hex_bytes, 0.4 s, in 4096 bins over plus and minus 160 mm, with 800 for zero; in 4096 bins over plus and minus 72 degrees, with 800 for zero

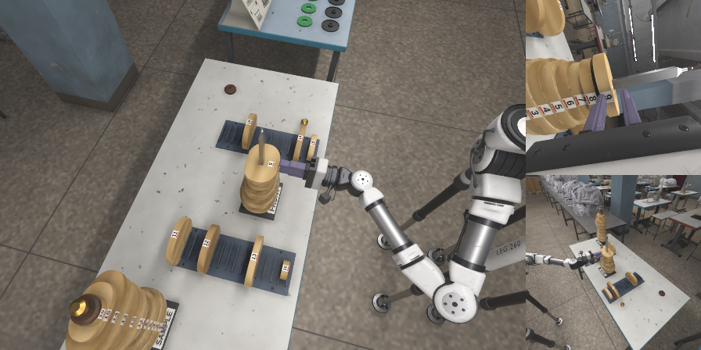R 67 799 468, -97 1 25, -1 -100 0, 25. Base. Camera 1057, 1 88 48, 100 -1 0

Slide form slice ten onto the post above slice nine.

6B77D67668817E280BABD800800800
